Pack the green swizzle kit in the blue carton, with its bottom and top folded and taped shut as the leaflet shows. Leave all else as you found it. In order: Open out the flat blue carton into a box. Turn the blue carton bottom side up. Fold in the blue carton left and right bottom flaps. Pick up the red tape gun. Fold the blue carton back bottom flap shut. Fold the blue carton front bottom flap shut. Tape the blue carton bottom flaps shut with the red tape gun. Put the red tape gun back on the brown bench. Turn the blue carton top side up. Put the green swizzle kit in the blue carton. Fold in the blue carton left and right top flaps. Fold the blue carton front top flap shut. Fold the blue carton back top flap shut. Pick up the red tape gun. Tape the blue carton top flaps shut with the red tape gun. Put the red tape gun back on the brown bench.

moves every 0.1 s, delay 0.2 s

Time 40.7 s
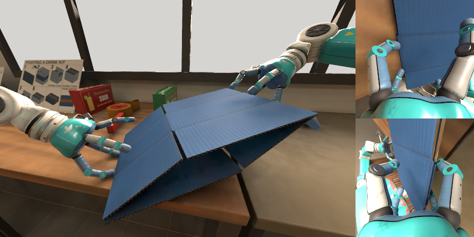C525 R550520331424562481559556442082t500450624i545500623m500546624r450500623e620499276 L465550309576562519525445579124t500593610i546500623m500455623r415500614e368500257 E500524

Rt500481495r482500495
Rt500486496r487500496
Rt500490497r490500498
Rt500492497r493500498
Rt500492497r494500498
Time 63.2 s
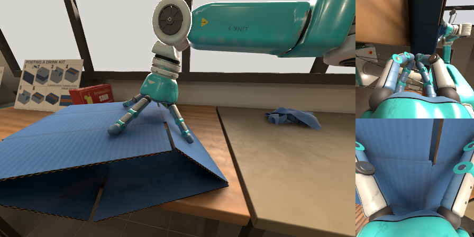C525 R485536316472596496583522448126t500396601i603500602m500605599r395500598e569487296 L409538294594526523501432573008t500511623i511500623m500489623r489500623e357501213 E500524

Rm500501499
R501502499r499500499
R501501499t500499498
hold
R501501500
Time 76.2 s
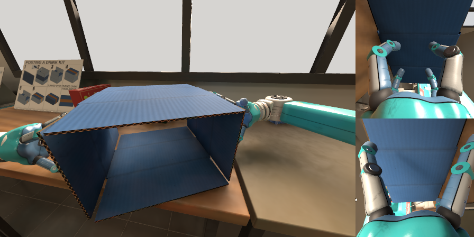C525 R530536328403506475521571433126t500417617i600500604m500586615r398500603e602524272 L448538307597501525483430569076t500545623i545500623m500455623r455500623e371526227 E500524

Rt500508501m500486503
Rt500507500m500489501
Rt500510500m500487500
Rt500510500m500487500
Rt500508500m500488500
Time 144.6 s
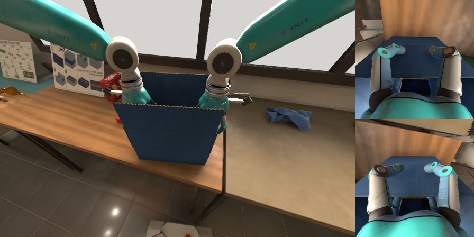C545 R528575320500600500421500439063t500463622i534500622m500540623r461500623e575476291 L469575328501600500438500579062t500537622i534500622m500461623r460500623e413483301 E506544

R502500498 L498500500
hold
L499499499
Rt500506500i493500499m500491499r509500499
hold
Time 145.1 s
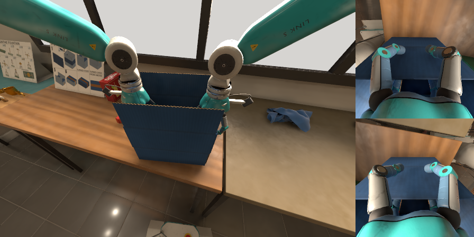C545 R528576320500600500421500439062t500463622i534500622m500539623r461500623e576476291 L468576328501600500438500579062t500537622i534500622m500461623r461500623e413483301 E506544

Rt500506500i494500499m500491499r509500499
R500498499m500494499r506500499 L500498499
R498493500t500498500i502500500m500499500r501500500 L502493499t500502500i502500500m500501500r501500500
R496487500t500490501i511500502m500507501r493500501 L504486499t500506501i508500501m500496501r496500501
R495483500t500485501i517500502m500513501r487500501 L505483499t500508501i511500501m500493501r493500501
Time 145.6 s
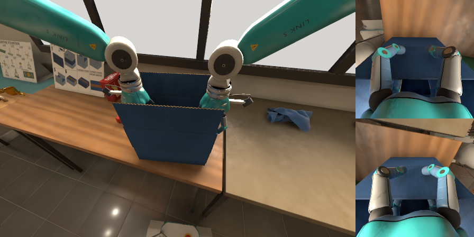C545 R528575320500600500421500439049t500470622i528500621m500532622r468500622e576476291 L468575328500600500438500579062t500537622i534500622m500462623r461500623e412483301 E506544

R494482499t500487500i516500501m500513500r487500500 L504482499t500507500i510500500m500493500r493500500
R495482499t500493500i510500500m500510500r489500500 L503482498t500504500i506500500m500494500r495500500
R497482500m500507500r493500500 L503482498
R498482500r497500500 L502482499r499500500
R498482500r501500500 L501483499r501500500e498487501
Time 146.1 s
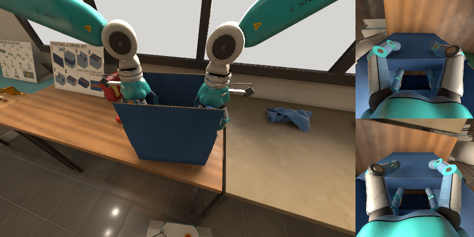C545 R526567320500600500421500439079t500454623i545500623m500547623r453500623e576470292 L471567327501600500438500579079t500546623i545500623m500453623r453500623e412479302 E506544

R499482499m500499500r502500500 L501483499m500501500
R500481498m500497500r502500500 L500481499
R500474498 L500475499
R499467499 L499468500m500501500
R499462499 L500463499
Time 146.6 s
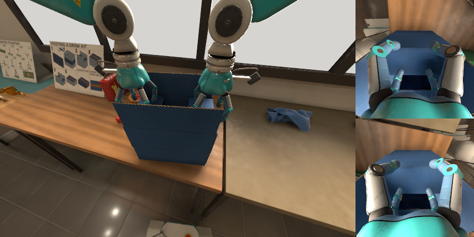C545 R525558320500600500421500439080t500454623i546500623m500548623r453500623e577464292 L471557327500600500438500579080t500546623i546500623m500453623r453500623e411472302 E506544

R500462499 L500462499
R500464499 L500463498
R500464500 L500463498
R499463499 L499463499
R499464499 L499464499
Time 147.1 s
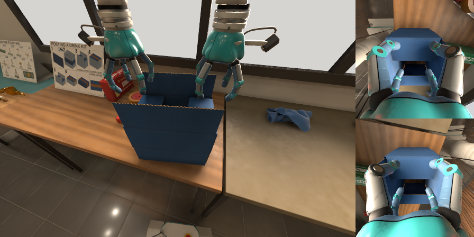C545 R525539320500600500421500439079t500454623i546500623m500547623r453500623e581452290 L471539327500600500438500579079t500546623i546500623m500453623r453500623e407462302 E506544

R500476498 L500476499
L500490499
L500498499
R500499500
R500498500500499500500t500498500i501500500m500501500r499500500
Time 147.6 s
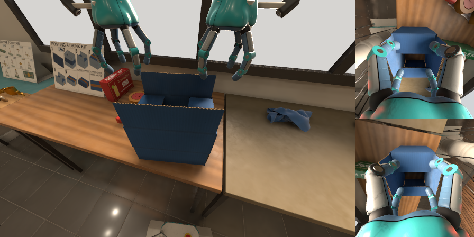C545 R525527320500600500421500439079t500454623i546500623m500547623r453500623e583444288 L471527327500600500438500579079t500546623i546500623m500453623r453500623e406455300 E506544

R503497506500493500500 L499497499501500498500
R507496514500486500500t500499500 L497495499502501497500
R508496518500482500500i501500500 L495494500503501496500
R508496519500481500500 L495493500504500495500
R509496518501481500500 L494493500504500494500
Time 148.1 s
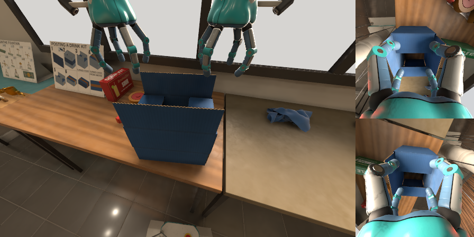C545 R527526324500600500430500429081t500452623i547500623m500547623r453500623e583445288 L470526328503600502439500579079t500546623i546500623m500453623r453500623e404454300 E506544

R509495517501481500500 L493493500505501494500
R509495517500481500500 L493493501505501493500
R508496517500480500500 L493492501505500493500
R505497512500473500500 L492492501505500493500e482496489
R501498504500464500500 L492491501506501492500
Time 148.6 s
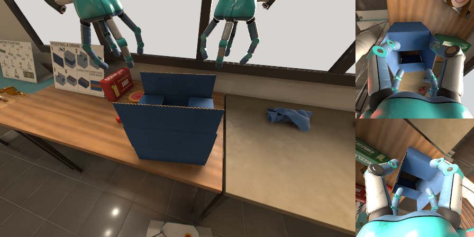C545 R532525335500600499459500409081t500452623i547500623m500548623r452500623e584449289 L467523329515598511440501580079t500546623i546500623m500453623r453500623e395454295 E506544

R500498499501459500500 L492490501506501492500
R500498498501459500500 L492491501506501492500
R500498499500459500500 L492491502506501492500
R499499500499458500500 L492491502506501492500
R499498500500458500500 L492491501506501492500
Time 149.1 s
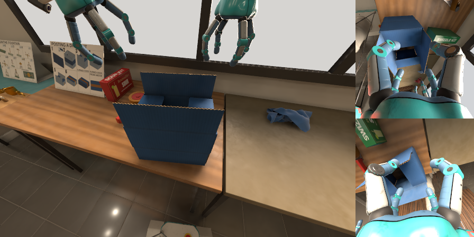C545 R533524337500600500526500403081t500452623i547500623m500548623r452500623e584452290 L463519330529594521441500581079t500546623i546500623m500453623r453500623e385453289 E506544

R500498499501458500500 L492491501506500492500
R500498498500458500500 L492491501505500492500
R500499498500459500500 L492492501505501492500
R500499499500459500500 L493492501505501492500
R500498499500458500500 L493492501505501493500
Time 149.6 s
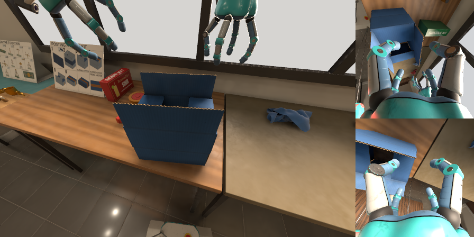C545 R532525337501600500586499450081t500452623i547500623m500548623r452500623e585455290 L459515332542586530442501581079t500546623i546500623m500453623r453500623e376453281 E506544

R500498499500458500500 L493492501505501493500
R501498498500458500500e500500500 L493493500505500493500
R500498499500458500500 L494494500505500494500
R500498499500458500500 L494494500504500495500e493498490
R500497499500459500500 L495493501504501495500
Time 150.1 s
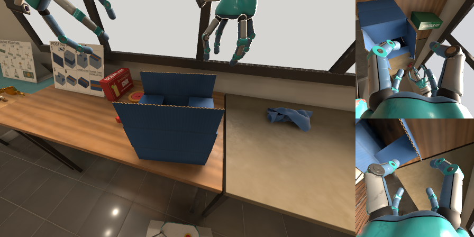C545 R533524337500600500599500517081t500452623i547500623m500548623r452500623e586456290 L456511333553577536443501582079t500546623i546500623m500453623r453500623e370454273 E506544

R500498499500461500500 L497494500503501496500
R500499498500473500500 L498496500502500498500
hold
hold
R500498500
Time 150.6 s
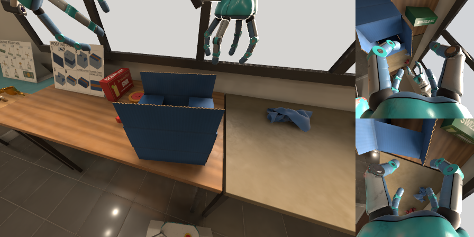C545 R533524337500600500565500576081t500452623i547500623m500548623r452500623e586457290 L454509333558570540443500582079t500546623i546500623m500453623r453500623e367453269 E506544

hold
hold
B500500503
B499500510
B497500519
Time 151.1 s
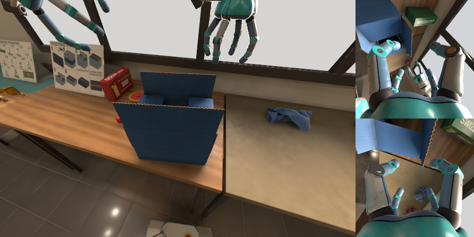C545 R533524337500600500565500576081t500452623i547500623m500548623r452500623e586457290 L454509333558570540443500582079t500546623i546500623m500453623r453500623e367453269 E506544

B496500527
R498497497 L498498496 B495501533
L498499498 B495502540
B494504548
B493505555
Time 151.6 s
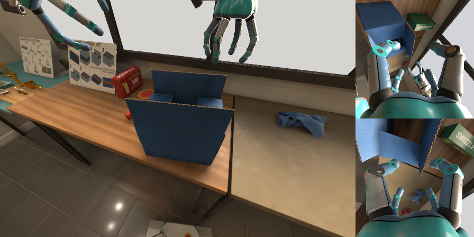C545 R532524337500600500565500576081t500452623i547500623m500548623r452500623e587457289 L454509333558570541443500582079t500546623i546500623m500453623r453500623e367453271 E506544

B492506562
R499498499 B491508569
L499498499 B490510576
R499499500500499500500 B490511585
B490513593
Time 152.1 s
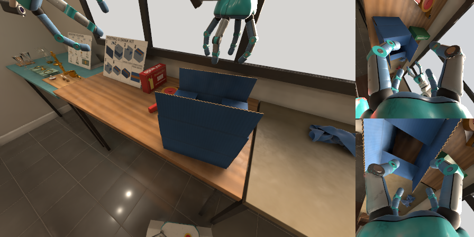C545 R532524337500600500565500576081t500452623i547500623m500548623r452500623e587457289 L453509333558570540443500582079t500546623i546500623m500453623r453500623e368453273 E506544

B491515599
L499499500 B491518602
R499499500 B491520602
B491522602
B491524604
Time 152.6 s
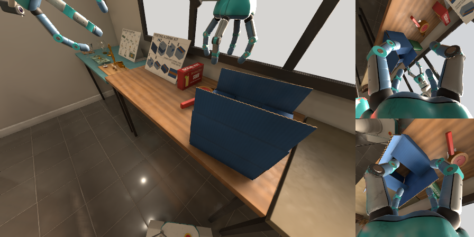C545 R532524337500600500564500577081t500452623i547500623m500548623r452500623e588458288 L453509333558570540443500582079t500546623i546500623m500453623r453500623e368453273 E506544

B491527603
B490530600
B490532597
B490534598
R499498499 L499498499500499500500 B491537593
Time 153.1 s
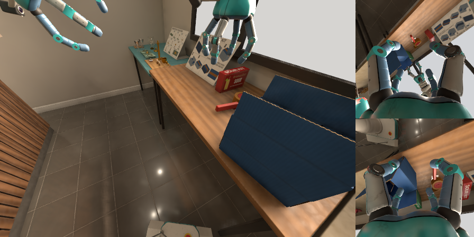C545 R532524337500600500564500577081t500452623i547500623m500548623r452500623e586458290 L453509333558570540443500582079t500546623i546500623m500453623r453500623e367453269 E506544

B491540582
B491542576
B491544571
B492547564
B492549554
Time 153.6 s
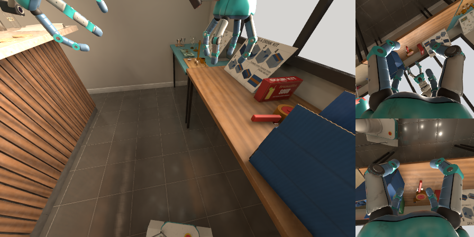C545 R532524337500600500564500577081t500452623i547500623m500548623r452500623e587458288 L453509333558570541443500582079t500546623i546500623m500453623r453500623e368453272 E506544

R500499500 L500499501 B493551542
L503498500500501500500 B493553533
L501498499 B494554526
R500498499 B495556516
L499499500 B495557506
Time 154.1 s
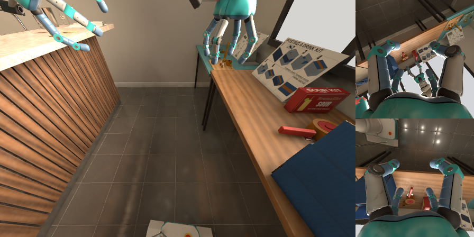C545 R532524337500600500564500577081t500452623i547500623m500548623r452500623e585458290 L453509333558570541443500582079t500546623i546500623m500453623r453500623e366453269 E506544

R501498500500501500500 B498558491
B504558495
B514558490
L499500502 B524558482
B533557480
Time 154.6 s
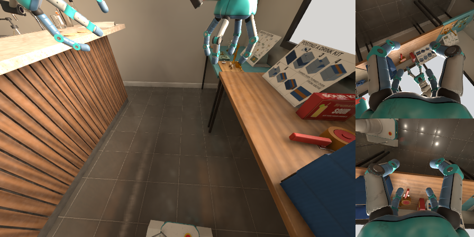C545 R532524337500600501565499576081t500452623i547500623m500548623r452500623e586458290 L453509333558570541443500582079t500546623i546500623m500453623r453500623e366454269 E506544

B542556479
B550556479
B556555478
R500499500 B562553478
B566552478
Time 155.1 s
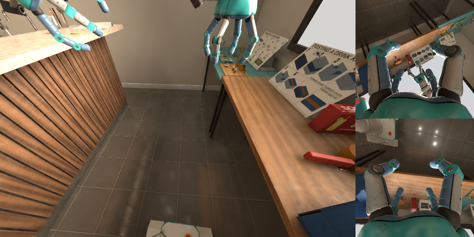C545 R532524337500600500565500576081t500452623i547500623m500548623r452500623e586458287 L453509333558570540443500582079t500546623i546500623m500453623r453500623e366453266 E506544

B567551478
L500498500 B567550478
B567549477
B563548477
B559547477
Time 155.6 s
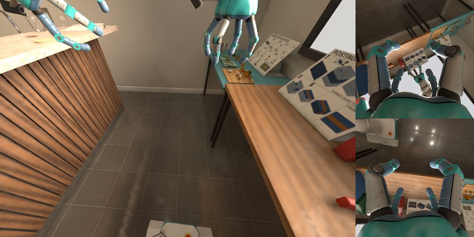C545 R532524337500600500565500576081t500452623i547500623m500548623r452500623e586457286 L453509333558570540443500582079t500546623i546500623m500453623r453500623e366453265 E506544

B553546477
B547545477
B538545477
R500498498 B528544477
B519544476
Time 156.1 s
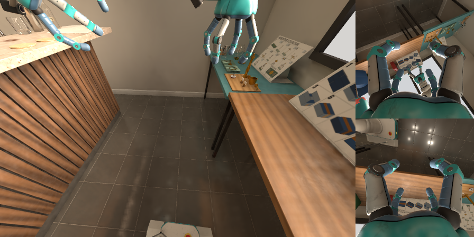C545 R532524337500600500565500576081t500452623i547500623m500548623r452500623e586457287 L453509333558571540443500582079t500546623i546500623m500453623r453500623e366453266 E506544

B509544476
L500498497 B502544473
B499543474
B498542481
B499541479
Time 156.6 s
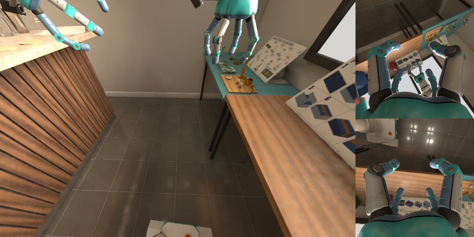C545 R532524337500600500565500576081t500452623i547500623m500548623r452500623e585457291 L454509333559570540443500582079t500546623i546500623m500453623r453500623e366453268 E506544

B500540471
B501539458
R503499499 B501538449
L502499500 B502537442
B502535434
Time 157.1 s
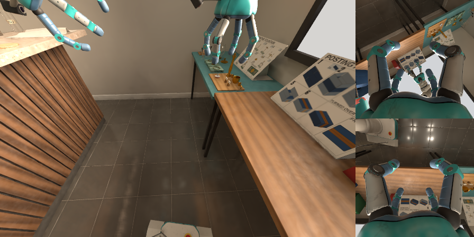C545 R532524337500600500565500576081t500452623i547500623m500548623r452500623e585458291 L454509333558570540443500582079t500546623i546500623m500453623r453500623e366453267 E506544

B502534423
R501498499 B502531419
R502498499 L502498500 B502528418
B502526414
B503523412
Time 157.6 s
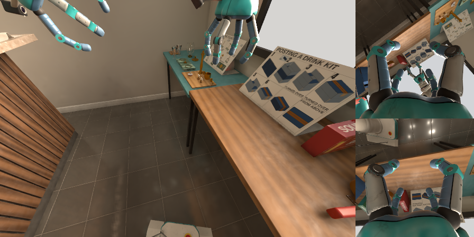C545 R533524337500600500565500576081t500452623i547500623m500548623r452500623e586458290 L454509334558570540443500582079t500546623i546500623m500453623r453500623e367454269 E506544

B504520411
L500498499 B504517408
B505514406
R501499499 B506511408
B507508408
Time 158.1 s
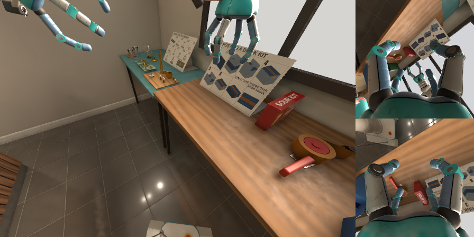C545 R533524337500600500565500576081t500452623i547500623m500548623r452500623e584457292 L454509334559570540443500582079t500546623i546500623m500453623r453500623e366454265 E506544

B508505409
L501499500 B508502412
B509499414
B509496419
R500498500 B509493425
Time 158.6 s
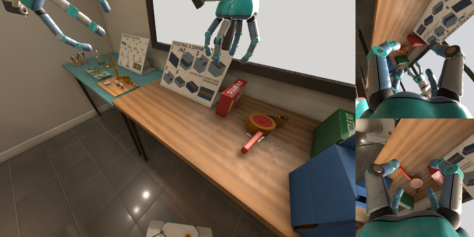C545 R533524337500600500565500576081t500452623i547500623m500548623r452500623e585458292 L454509334558570540443500582079t500546623i546500623m500453623r453500623e366454265 E506544

B509491433
B509488440
B508486449
L499498499 B507484458
B505481467
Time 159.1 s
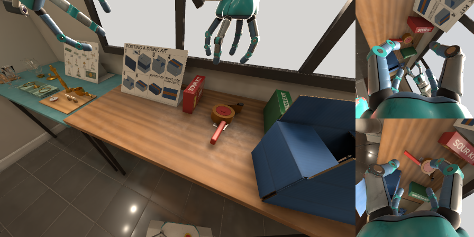C545 R533524337500600500565500576081t500452623i547500623m500548623r452500623e585457292 L454509334558570540443500582079t500546623i546500623m500453623r453500623e366454266 E506544

B503480475
R499498499 B501478481
L499498497 B499477483
B498476488
R499498498 B497475490
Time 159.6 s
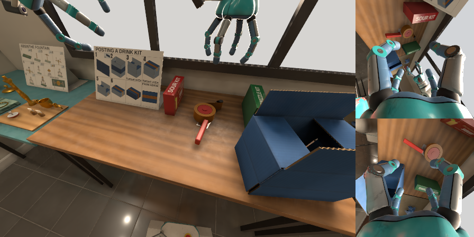C545 R533524337500600500565500576081t500452623i547500623m500548623r452500623e587457289 L454509334558571540443500582079t500546623i546500623m500453623r453500623e367453269 E506544

hold
hold
hold
hold
B500500500
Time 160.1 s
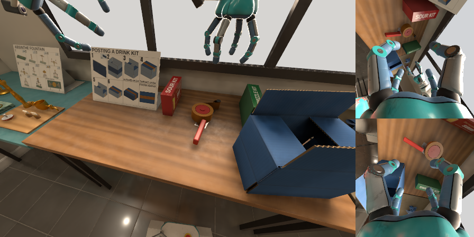C545 R533524337500600500565500576081t500452623i547500623m500548623r452500623e586457290 L454509333558570540443500582079t500546623i546500623m500453623r453500623e367453269 E506544

R500500499 L500500499e499506500
R500506500e501511500 L499506499e498517499
R500513497e502521500 L500513498e497529499
R500519496e502528500 L501519497e498537500
R500524499e500530501 L500525499e498539500
